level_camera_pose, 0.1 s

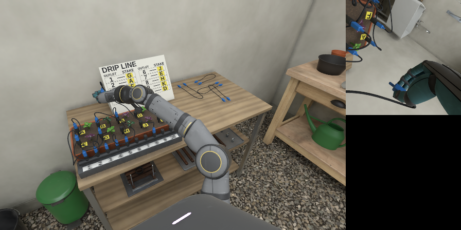R -283 398 634, -48 23 85, -87 1 -50, 8, tips 13 30 104, 17 51 105, 4 50 105. Base. Camera 1544, 0 63 78, 100 0 0
R429600408452523585413501450008t500500500i500500500m500500500 B500500500

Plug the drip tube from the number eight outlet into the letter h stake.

R435606405452523584413501450000t500514495i500491497m500494498
